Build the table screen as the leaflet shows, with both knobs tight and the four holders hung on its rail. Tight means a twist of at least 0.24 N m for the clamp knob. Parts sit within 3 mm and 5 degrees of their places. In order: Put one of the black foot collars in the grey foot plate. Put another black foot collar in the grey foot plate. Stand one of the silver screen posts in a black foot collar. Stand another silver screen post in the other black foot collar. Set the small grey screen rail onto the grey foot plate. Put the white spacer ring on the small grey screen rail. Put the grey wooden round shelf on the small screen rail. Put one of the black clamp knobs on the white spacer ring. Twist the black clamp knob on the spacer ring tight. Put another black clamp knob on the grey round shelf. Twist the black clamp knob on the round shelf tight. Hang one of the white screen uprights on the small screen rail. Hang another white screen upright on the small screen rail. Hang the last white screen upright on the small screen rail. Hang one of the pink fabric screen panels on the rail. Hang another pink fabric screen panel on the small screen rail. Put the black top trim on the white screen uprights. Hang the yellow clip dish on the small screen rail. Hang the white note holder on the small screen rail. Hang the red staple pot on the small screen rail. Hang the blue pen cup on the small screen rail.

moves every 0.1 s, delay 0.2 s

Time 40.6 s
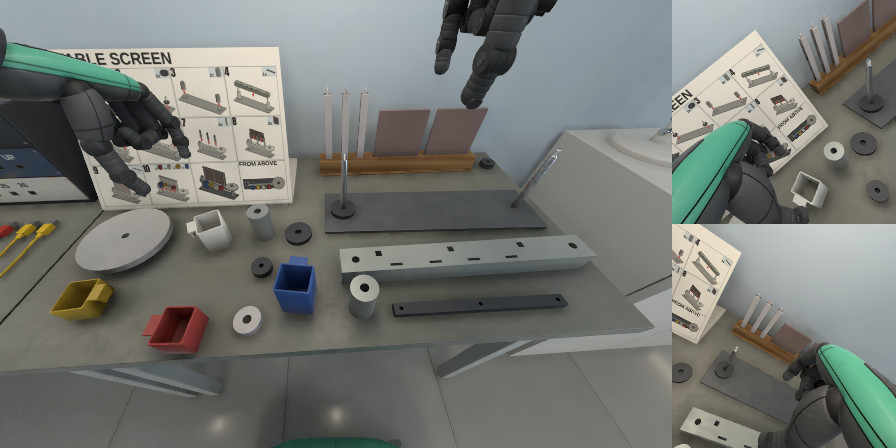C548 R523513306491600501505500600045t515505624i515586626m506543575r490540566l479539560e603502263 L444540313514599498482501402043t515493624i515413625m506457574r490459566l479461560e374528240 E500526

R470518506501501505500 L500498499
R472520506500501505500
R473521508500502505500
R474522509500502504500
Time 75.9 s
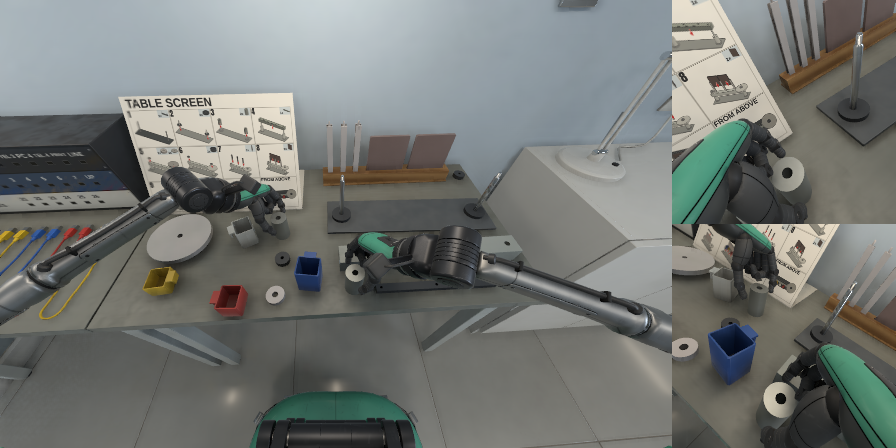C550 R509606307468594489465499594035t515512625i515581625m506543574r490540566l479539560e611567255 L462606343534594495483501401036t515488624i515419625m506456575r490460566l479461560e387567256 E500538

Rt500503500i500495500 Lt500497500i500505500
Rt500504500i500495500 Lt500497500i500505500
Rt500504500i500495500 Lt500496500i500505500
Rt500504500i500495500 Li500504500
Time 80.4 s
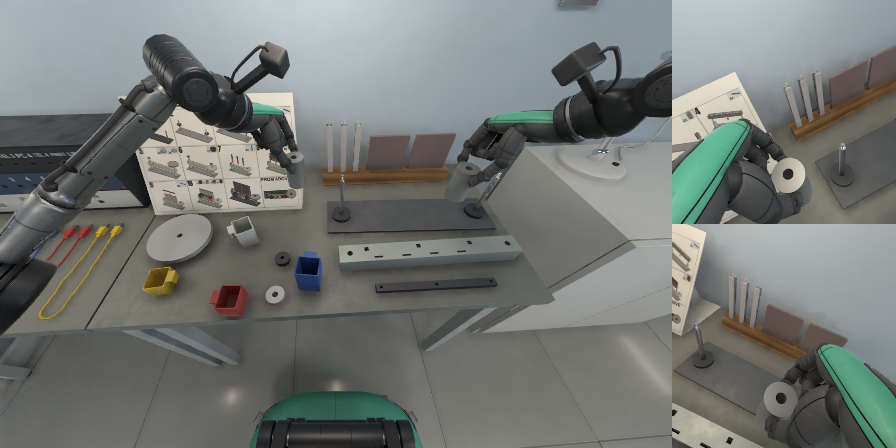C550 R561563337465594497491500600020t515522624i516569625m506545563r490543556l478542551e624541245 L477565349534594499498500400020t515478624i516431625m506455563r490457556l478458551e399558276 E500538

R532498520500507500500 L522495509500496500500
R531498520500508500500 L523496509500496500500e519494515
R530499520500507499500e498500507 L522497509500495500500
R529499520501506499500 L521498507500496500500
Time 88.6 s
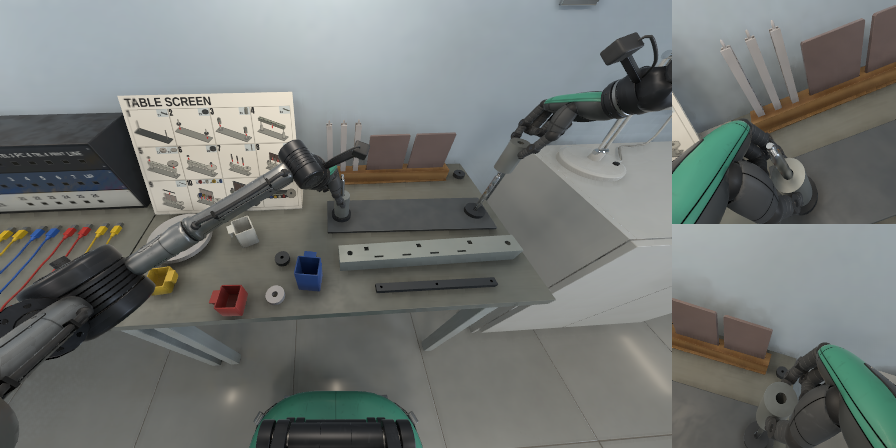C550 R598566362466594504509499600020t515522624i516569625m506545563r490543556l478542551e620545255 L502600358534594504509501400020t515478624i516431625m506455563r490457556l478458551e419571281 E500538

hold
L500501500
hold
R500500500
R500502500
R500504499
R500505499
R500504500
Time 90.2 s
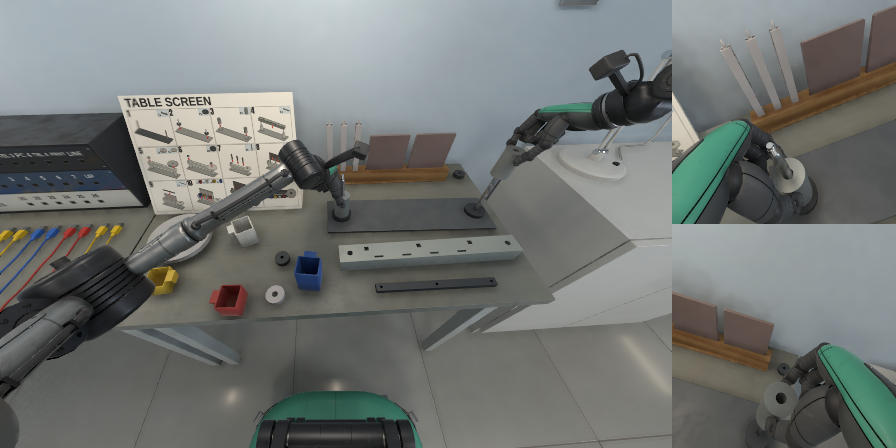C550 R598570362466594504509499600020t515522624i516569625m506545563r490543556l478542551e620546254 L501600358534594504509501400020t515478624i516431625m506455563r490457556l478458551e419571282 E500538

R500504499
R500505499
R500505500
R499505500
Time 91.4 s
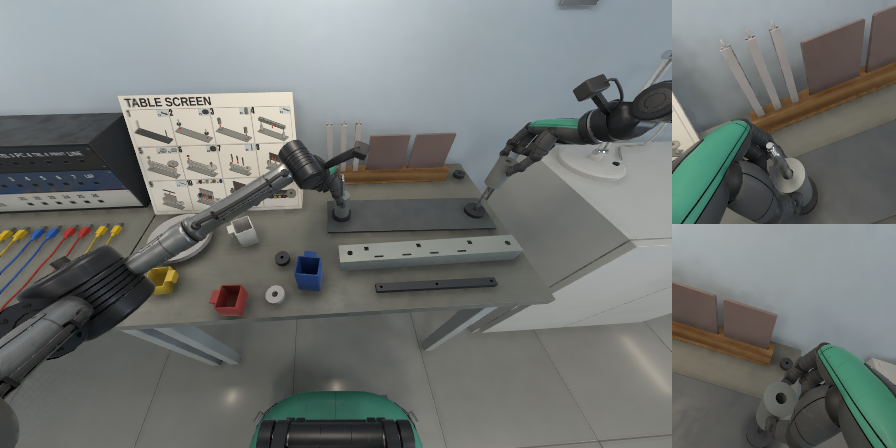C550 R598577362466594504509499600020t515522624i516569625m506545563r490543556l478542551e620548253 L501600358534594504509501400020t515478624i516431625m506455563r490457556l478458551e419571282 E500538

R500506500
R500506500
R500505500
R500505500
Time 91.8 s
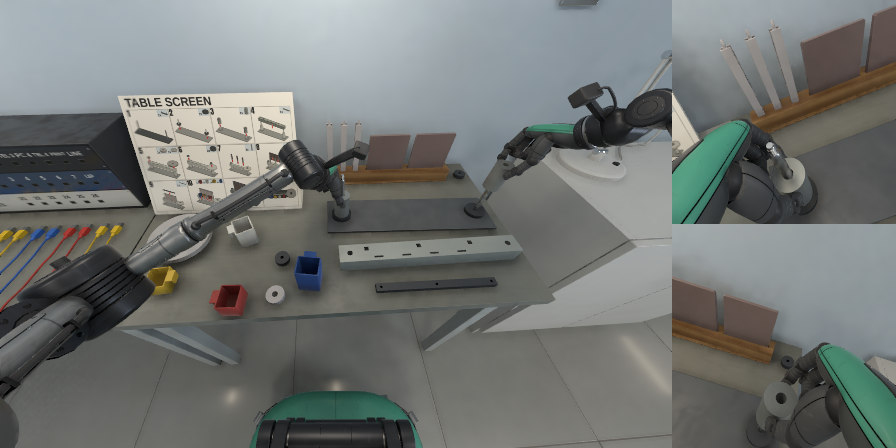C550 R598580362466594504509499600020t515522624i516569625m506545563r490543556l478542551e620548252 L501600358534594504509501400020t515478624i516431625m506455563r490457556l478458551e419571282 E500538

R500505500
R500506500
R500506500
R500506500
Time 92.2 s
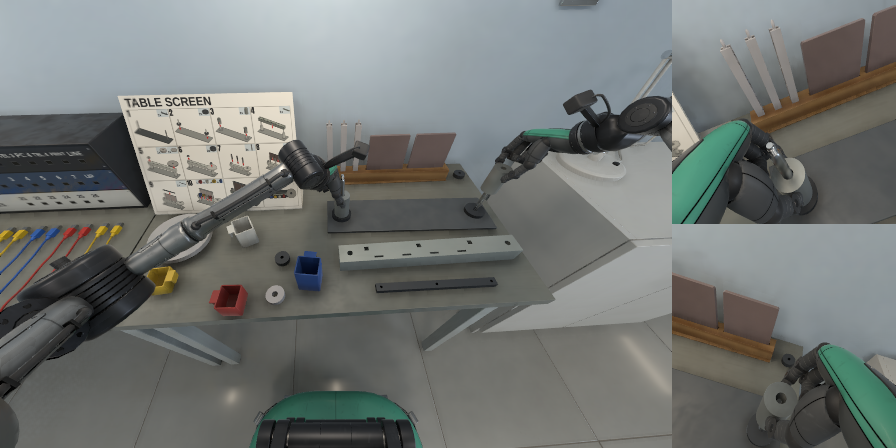C550 R598582362466594504509499600020t515522624i516569625m506545563r490543556l478542551e620549252 L501600358534594504509501400020t515478624i516431625m506455563r490457556l478458551e419571282 E500538

R500505500
R500505499
R500505499
R500506500
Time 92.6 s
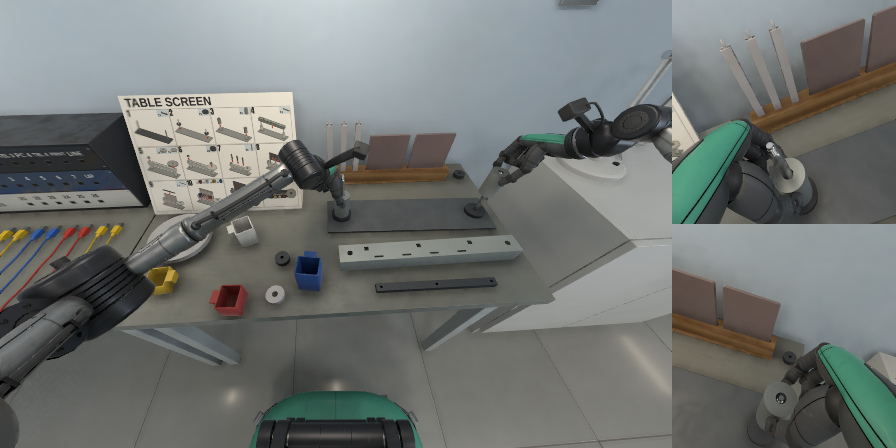C550 R598585362466594504509499600020t515522624i516569625m506545563r490543556l478542551e620550252 L501600358534594504509501400020t515478624i516431625m506455563r490457556l478458551e419571282 E500538

R500506500
R500506500
R500505500
R500505500
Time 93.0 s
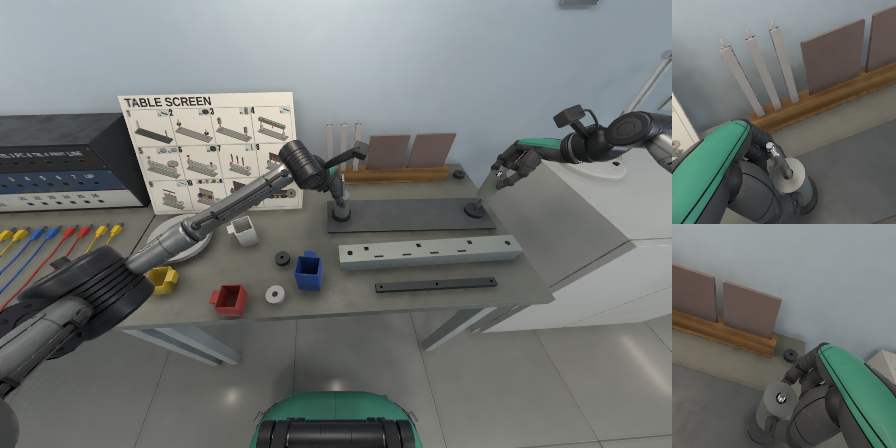C550 R598587362466594504509499600020t515522624i516569625m506545563r490543556l478542551e620550252 L501600358534594504509501400020t515478624i516431625m506455563r490457556l478458551e419571282 E500538

R500506500
R500506500
R500506500
R500505500
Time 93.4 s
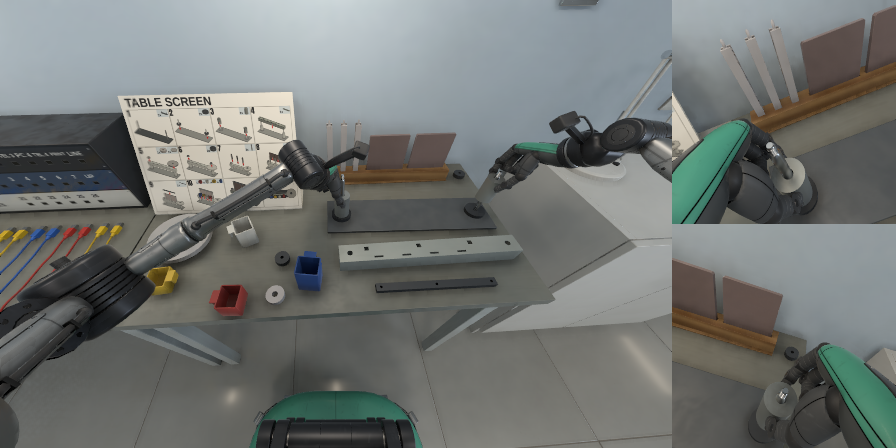C550 R598589362466594504509499600020t515522624i516569625m506545563r490543556l478542551e620551251 L501600358534594504509501400020t515478624i516431625m506455563r490457556l478458551e419571282 E500538

R500506500
R500506500
R500506499
R500505499
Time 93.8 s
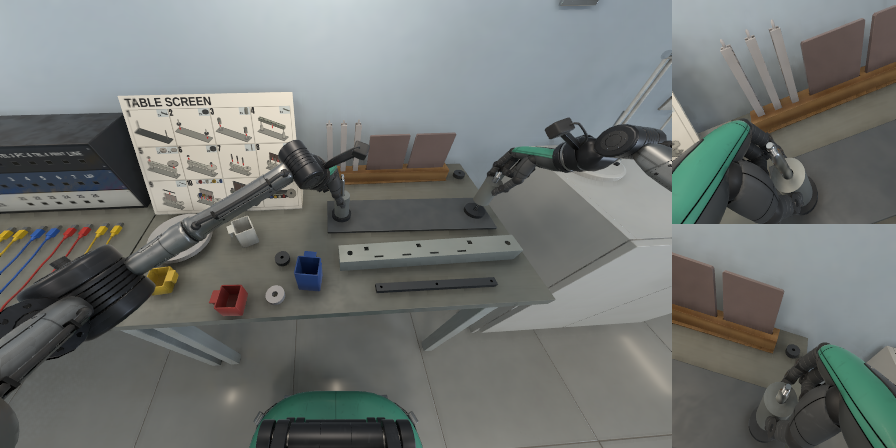C550 R598592362466594504509499600020t515522624i516569625m506545563r490543556l478542551e619552251 L501600358534594504509501400020t515478624i516431625m506455563r490457556l478458551e419571282 E500538

R500505500
R500506500
R500506500
R500506500
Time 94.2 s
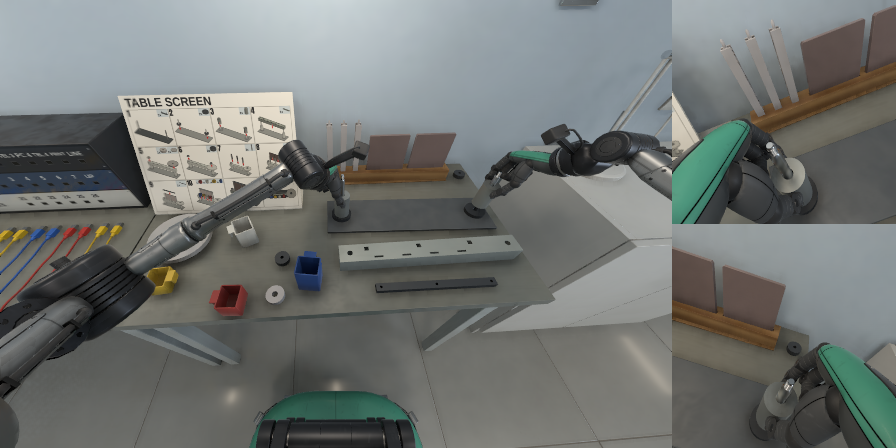C550 R598595361466594504509499600020t515522624i516569625m506545563r490543556l478542551e619552251 L501600358534594504509501400020t515478624i516431625m506455563r490457556l478458551e419571282 E500538

R499505500
R499505500
R500505500
R500505500
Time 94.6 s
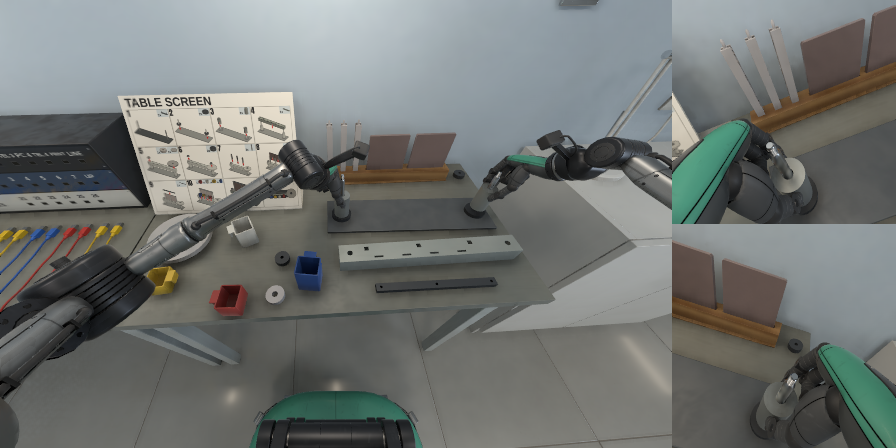C550 R598597362466594504509499600020t515522624i516569625m506545563r490543556l478542551e619553251 L501600358534594504509501400020t515478624i516431625m506455563r490457556l478458551e419571282 E500538

R500503500
R500502500
R500502500
hold
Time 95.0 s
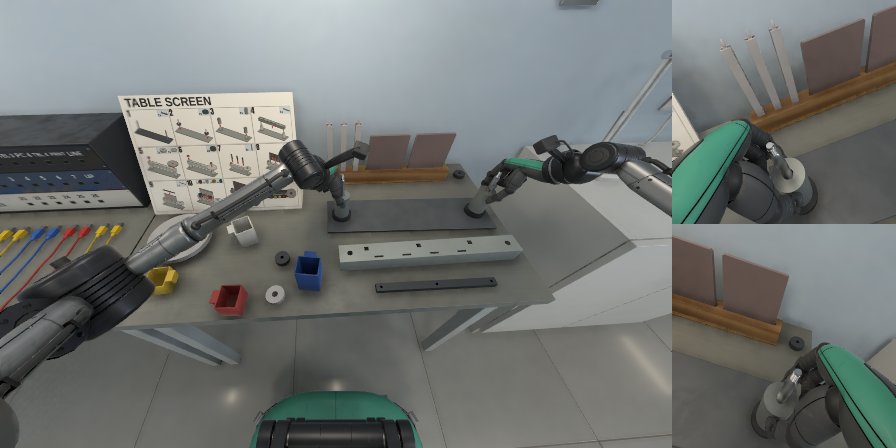C550 R598600362466594504509499600020t515522624i516569625m506545563r490543556l478542551e619554251 L501600358534594504509501400020t515478624i516431625m506455563r490457556l478458551e419571282 E500538

R500501500
R500501500
R500502499
hold
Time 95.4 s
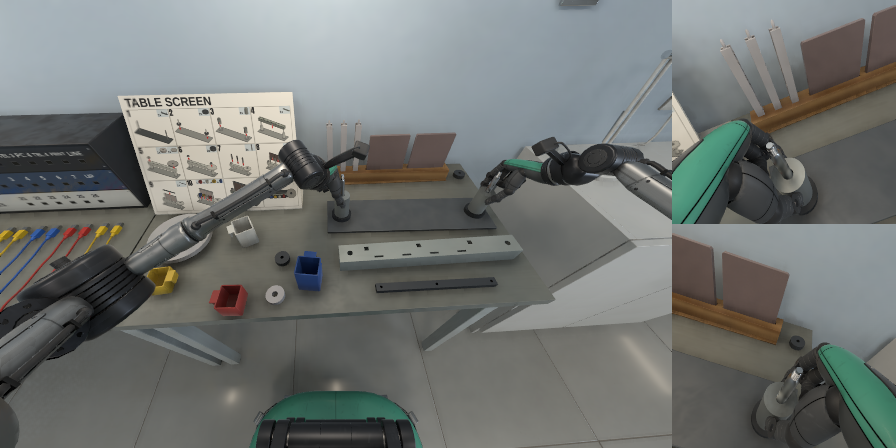C550 R598600362466594504509499600020t515522624i516569625m506545563r490543556l478542551e619554251 L501600358534594504509501400020t515478624i516431625m506455563r490457556l478458551e419571282 E500538

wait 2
R500501500t500507499i500493499 Lt500493499i501507499
Rt500501500i500499500 Lt500499500i500501500
Rt500499500i500501500 Lt500501500i500499500
Rt500498500i500501500 Lt500502500i500499500
Rt500498500i500502500 Lt500502500i500498500
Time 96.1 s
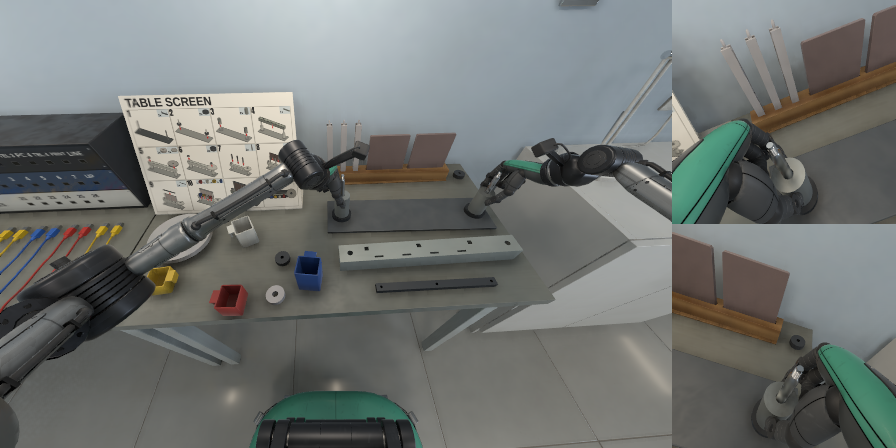C550 R598601362466594504509499600021t515521624i515570625m506545563r490543556l478542551e619554251 L502600358534594504509501400021t515479625i516430626m506455563r490457556l478458551e419571282 E500538

Rt500497500i500502500 Lt500503500i500498500
Rt500493500i500509500m500499504r500499502l500499501 Lt500507500i500492500m500501504r500501502l500501501
Rt500488500i500514500m500498507r500498506l501498505 Lt500511500i500487500m500500506r500502506l501502505
Rt500488500i500514500m500498507r500499504l500499504 Lt500512500i500486500m500500506r500501504l500501504
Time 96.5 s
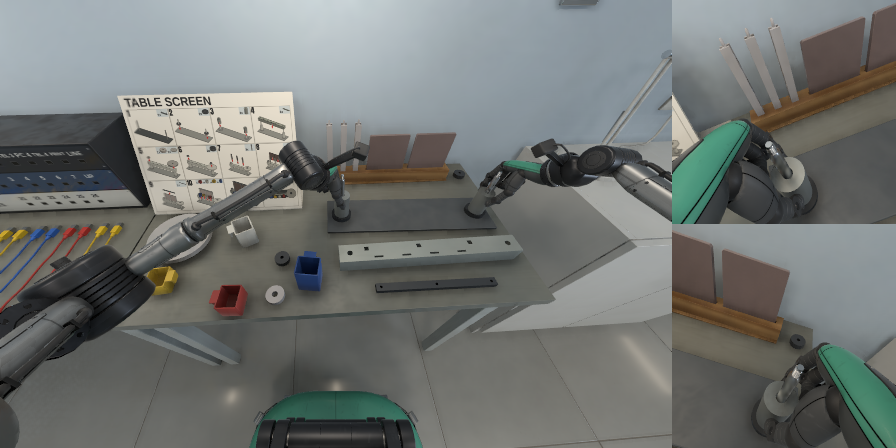C550 R598601361466594504509499600026t515518624i515572625m506545563r490543556l478542551e619554251 L501601358534594504509501400025t515482625i516427626m506455563r490457556l478458551e419571281 E500538

Rm500500506r500497504l500500504 Lm500500506r500503504l501502504
Rm500501504r500498504l501499504 Lm500501505r500502504l501502503
Rt500499500m500501503l501499504 Ll501501503
Lm500500502
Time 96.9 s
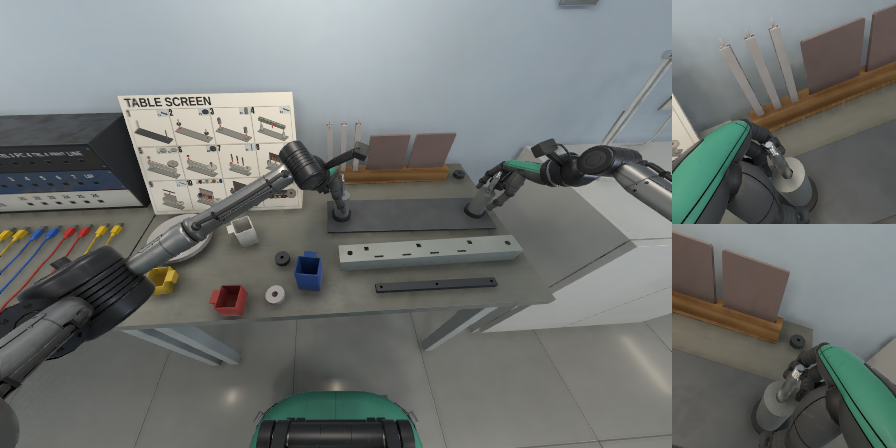C550 R598601361466594504509499600045t515506624i515588626m506543572r490540561l478540556e619554251 L502601358534594504509501400045t515494625i515412626m506456571r490460561l479461556e419571281 E500538

Rr500500502 Lr500500502l500500501
Rl500500501 Ll500500501
Rr500501501 Lr500499501
Rr500501501 Lr500499501
hold
Ll500500501
R501494500 L498494500
R504483500 L494482500
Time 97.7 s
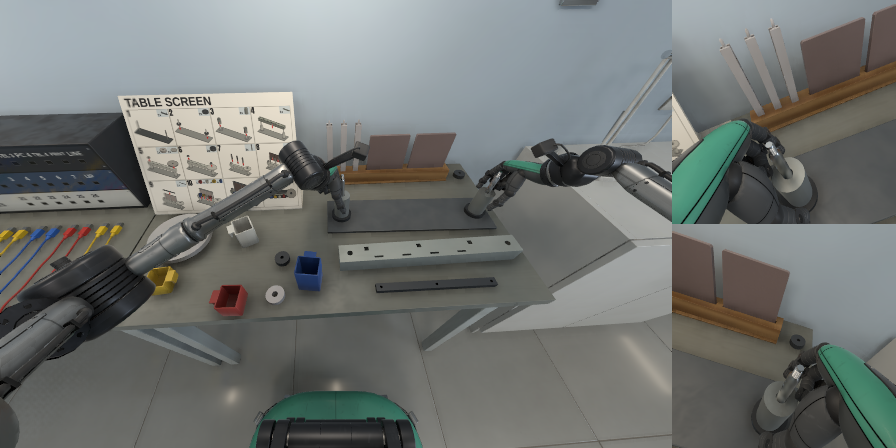C550 R598601361466594504509499600046t515505624i515588626m506544574r490540566l479539560e619554251 L502601358534594504509501400046t515495625i515412626m506456574r490460566l479461559e419571281 E500538

R506472499 L492471500
R505468499 L494467499
R503467500 L497468499
R502468500 L498468498
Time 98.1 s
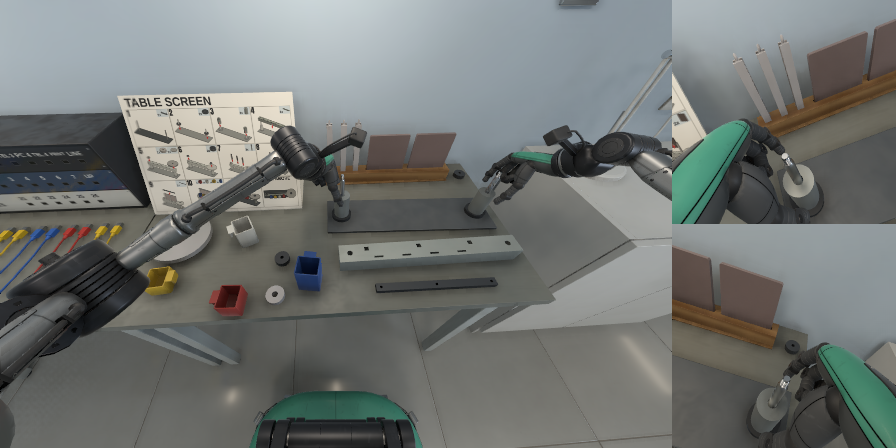C550 R600593361466594504509499600046t515505624i515588626m506544574r490540566l479539560e619553251 L499593358534594504509501400046t515495625i515412626m506456574r490460566l479461560e418569282 E500538

R501468498 L499468497e500486507
R501467497 L499468496e500485508
R500473497 L499473496
R500486498 L499486498
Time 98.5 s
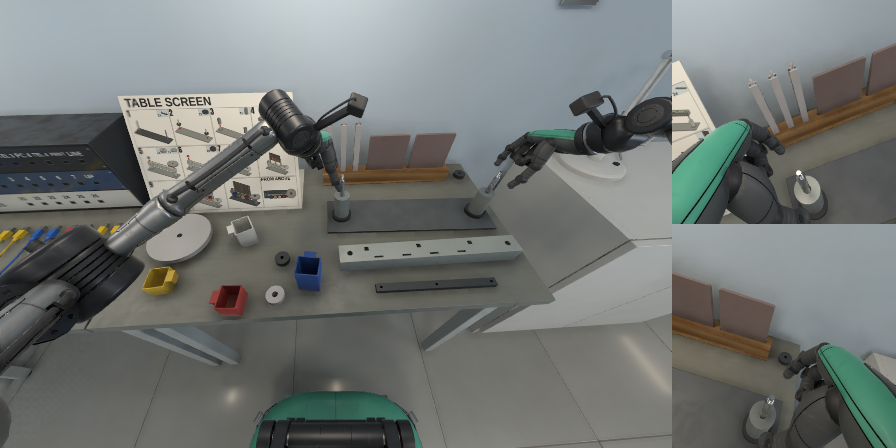C550 R600580361466594504509499600046t515505624i515588626m506544574r490540566l479539560e620549251 L499580357534594504509501400046t515495625i515412626m506456574r490460566l479461560e418565285 E500538

hold
hold
R500500500
R499499498 L502499497
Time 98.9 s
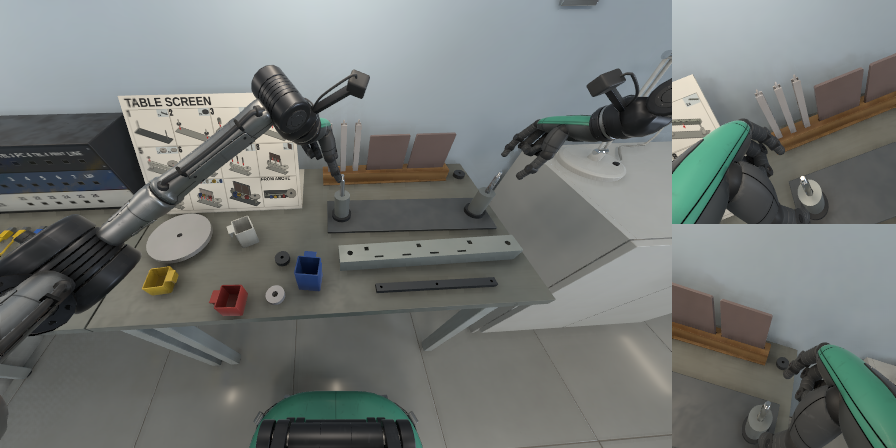C550 R600575360466594504509499600046t515505624i515588626m506544574r490540566l479539560e620547252 L498574357534594504509501400046t515495625i515412626m506456574r490460566l479461560e418562286 E500538

R496499492500499499500 L505499493500500501500
R493499486500498497500 L510500487499500502500
R489498480500497497500 L514500480499500504500
R487498476499497496500 L517500475499500504500
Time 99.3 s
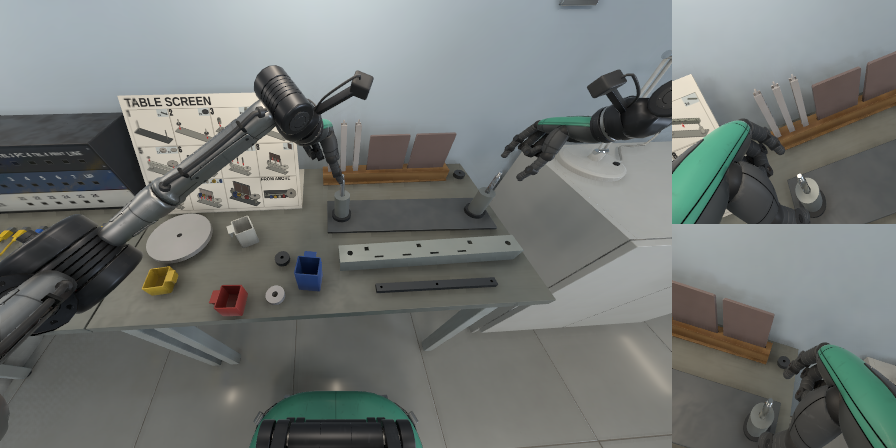C550 R600575358467594503508499600046t515505624i515588626m506544574r490540566l479539560e621547251 L500574355533594504509501400046t515495625i515412626m506456574r490460566l479461560e418562286 E500538

R485498474499496496500 L519501473500500505500
R485499474499496496500 L520502473499500505500
R485500474499496496500 L522502474499500505500
R485502475499496496500 L524503474499501504500
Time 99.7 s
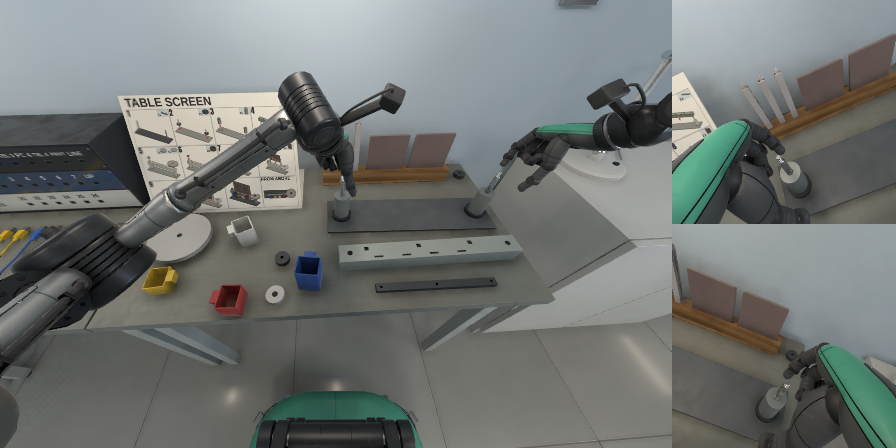C550 R594574349472596501503499600046t515505624i515588626m506544574r490540566l479539560e624542243 L506575345527596503509501400046t515495625i516412626m506456574r490460566l479461560e422562288 E500538

R483506475500496497500 L526506474500501503500e519499504
R482511474500497497500 L527510474500501503500e520500503
R482515475500497497500 L527513474e519496505
R484520477499497498500 L525518477499500503500e516495505
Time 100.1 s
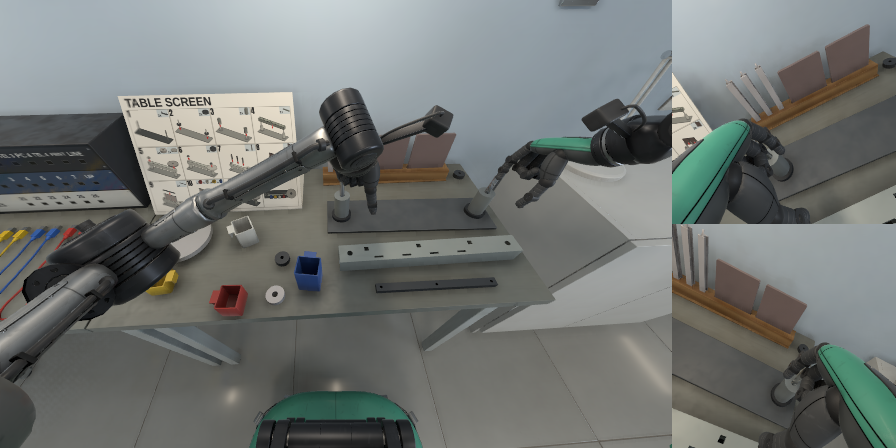C550 R588576338478597500498499600046t515505624i515588626m506544574r490540566l479539560e627535235 L516577335522597502509500400046t515495625i516412626m506456574r490460566l479461560e429563290 E500538

R486522482500496498500 L520521482499500503500e515499503
R491524486500497498500 L515523486e511505499
R496526490 L508526489500501501500
R499526494 L503526493500501501500
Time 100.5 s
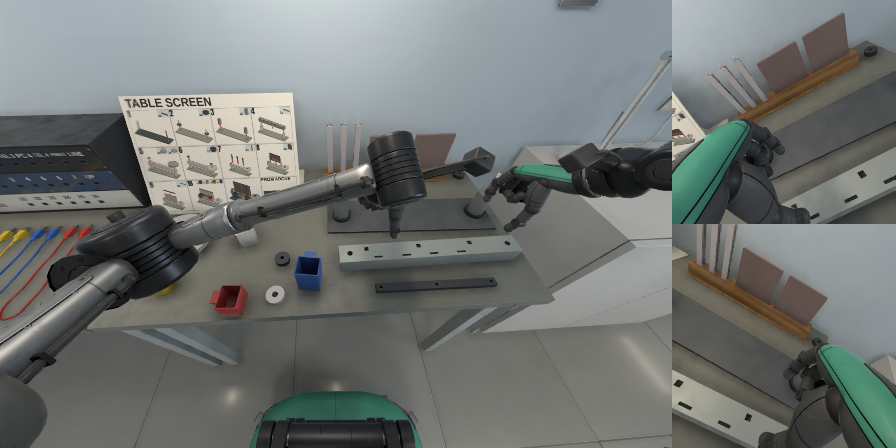C550 R582585330482598499493499600046t515505624i515588626m506544574r490540566l479539560e627528229 L526585326518598502508500400046t515495625i516412626m506456574r490460566l479461560e436561291 E500538

R500526496 L500527496
R500522498 L500524498
R500518499 L500519499
R499511500 L500512500
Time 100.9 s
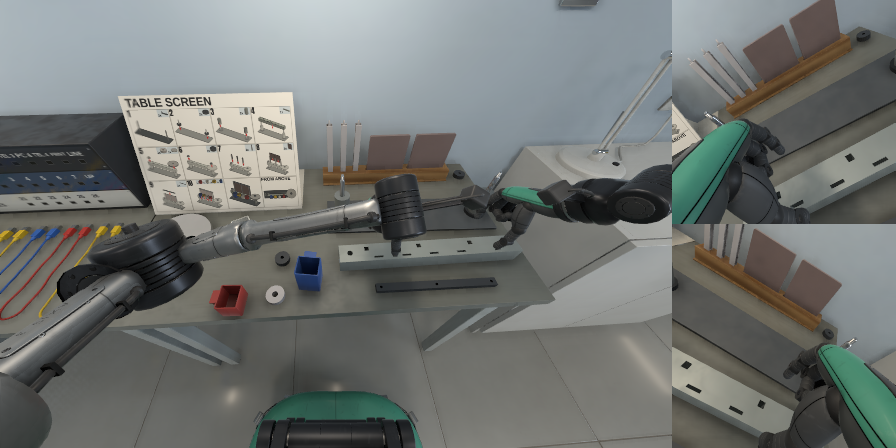C550 R581595327482598499493500600046t515505624i515588626m506544574r490540566l479539560e627528229 L527596323517598501507500400046t515495625i516412626m506456574r490460566l479461560e437566289 E500538

hold
hold
hold
R500500500
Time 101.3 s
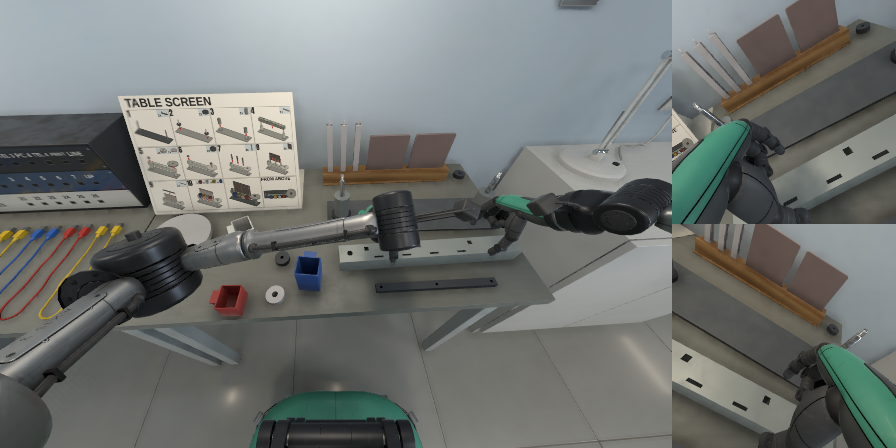C550 R581599327482598499493500600046t515505624i515588626m506544574r490540566l479539560e627530229 L527600323518598501507500400046t515495625i516412626m506456574r490460566l479461560e437568288 E500538

hold
R500502500 L500502499
R500504500 L499504499
R500508500 L499507500
R500510500500500499500 L499510500
R499512500 L499512500
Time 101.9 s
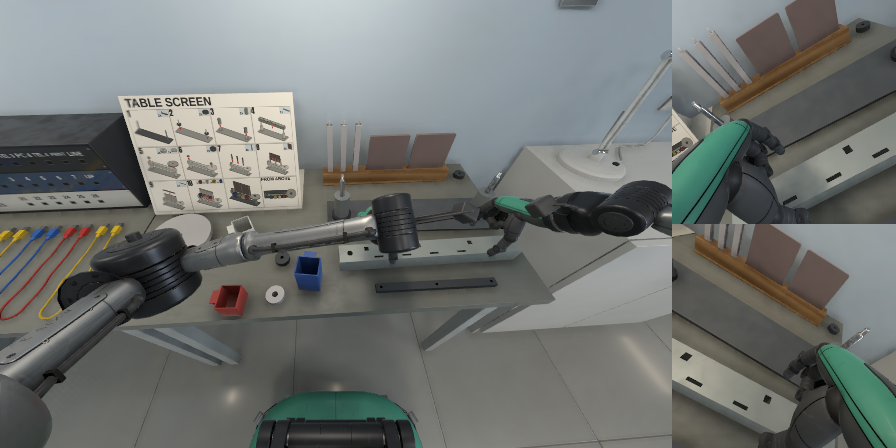C550 R581601327482598499493500600046t515505624i515588626m506544574r490540566l479539560e627530230 L527601323518598501507500400046t515495625i516412626m506456574r490460566l479461560e436569288 E500538

R499512501 L499513500
R499513501 L499513501e498501499
R500514500 L500513501
R501513500 L500512501
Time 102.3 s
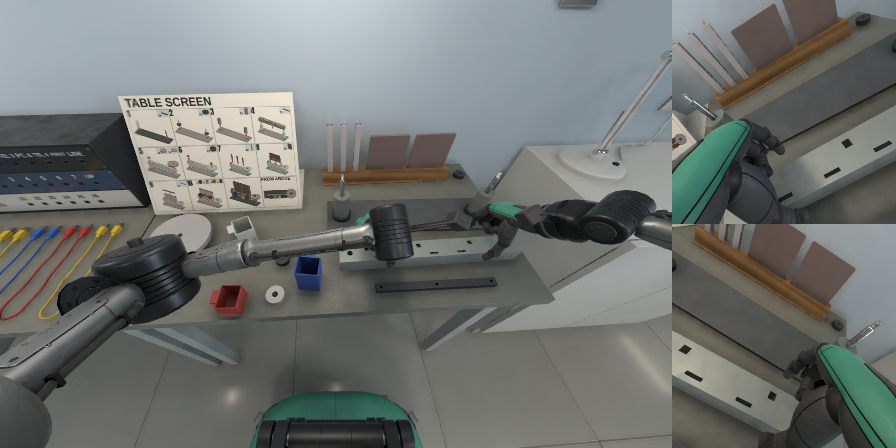C550 R581606328483599499493500600046t515505624i515588626m506544574r490540566l479539560e627533231 L527606323518598501507500400046t515495625i516412626m506456574r490460566l479461560e436570287 E500538

R501511501 L500510500
R500508501 L500508499
R500505500 L500506499
hold
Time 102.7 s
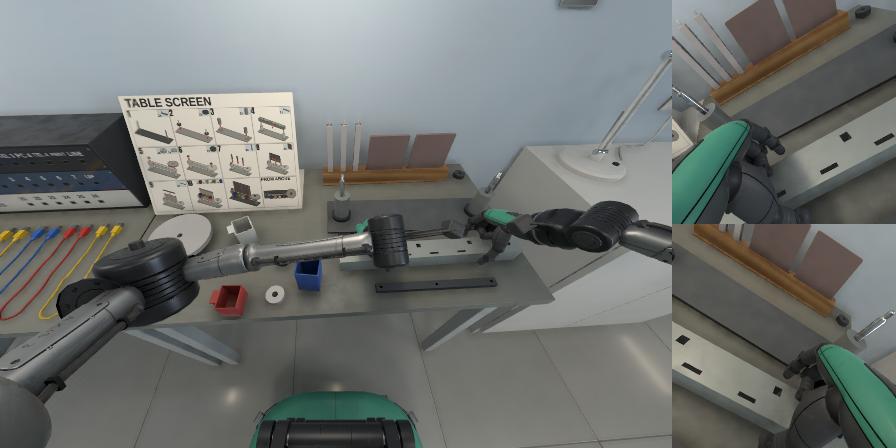C550 R581611328483598499493500600046t515505624i515588626m506544574r490540566l479539560e627536232 L527611323518598501507500400046t515495625i516412626m506456574r490460566l479461560e435571286 E500538

R500501500
R500500500
hold
hold
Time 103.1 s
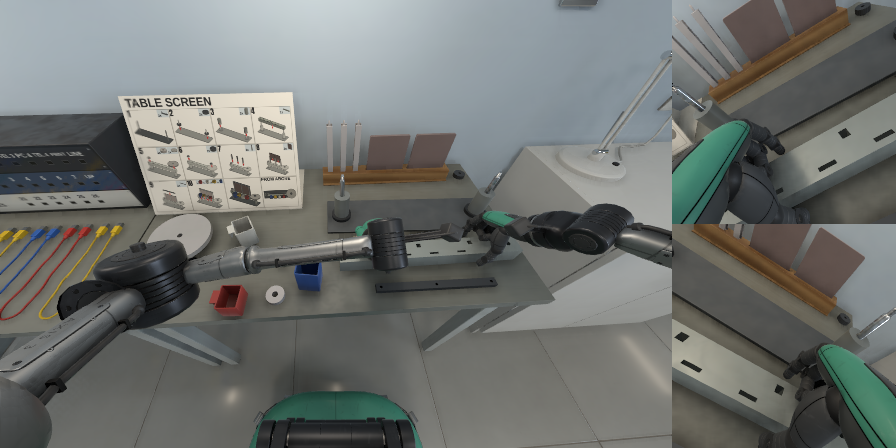C550 R581612328483599499493500600046t515505624i515588626m506544574r490540566l479539560e627536232 L527612323518598501507500400046t515495625i516412626m506456574r490460566l479461560e435572286 E500538

hold
Rt500505500i500496500 Lt500496500i500504500
hold
Ri500496500
Rt500504500i500495500 Lt500497500i500504500
Rt500504500 Lt500497500
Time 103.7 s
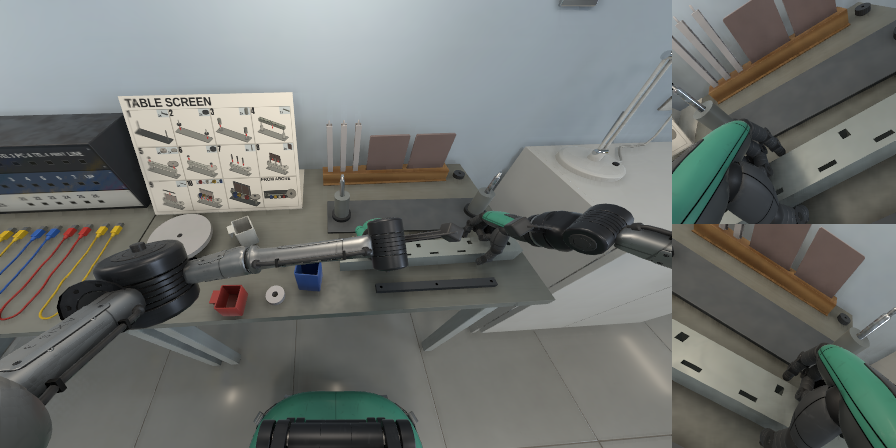C550 R581612328483599499493500600040t515509624i515585626m506544574r490540566l479539560e627536232 L527612323518598501507500400041t515492625i516415626m506456574r490460566l479461560e435572286 E500538

Rt500504500i500495500 Lt500497500i500504500
Rt500503500i500495500 Lt500497500i500504500
Rt500503500i500495500 Lt500497500i500505500
Rt500504500i500495500 Lt500496500i500505500
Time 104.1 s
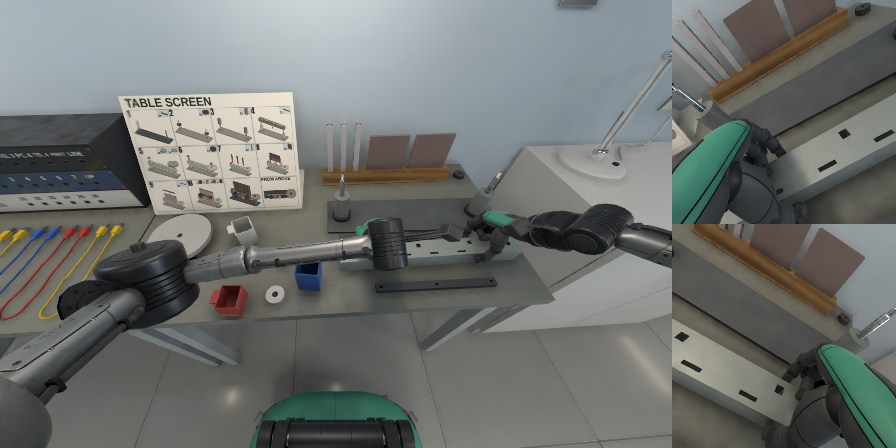C550 R581612328483599499493500600034t515513624i515580626m506544574r490540566l479539560e627536232 L527612323518598501507500400036t515489625i516419626m506456574r490460566l479461560e435572286 E500538

Rt500504500i500495500 Lt500496500i500506500
Rt500499500i500495500 Lt500496500i500506500
Rt500503500 Lt500496500i500501500
Rt501512498i501489497m500500498r500500498l500500498 Lt500499499i500503499
